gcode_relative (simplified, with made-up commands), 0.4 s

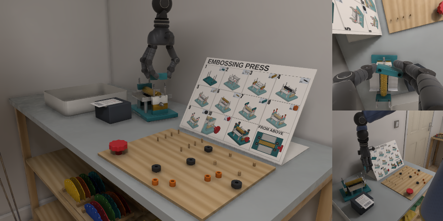R 768 -78 202, -3 0 -100, -98 20 3, 51, tips 0 -38 177, 15 23 175, -15 47 179. Base. Camera 107 -975 389, 58 76 -29, 79 -61 0

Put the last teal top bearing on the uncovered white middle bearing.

G91 G1 X19.8 Y29.3 Z-10.1 A-0.1 B0.0 C11.4 S35.1
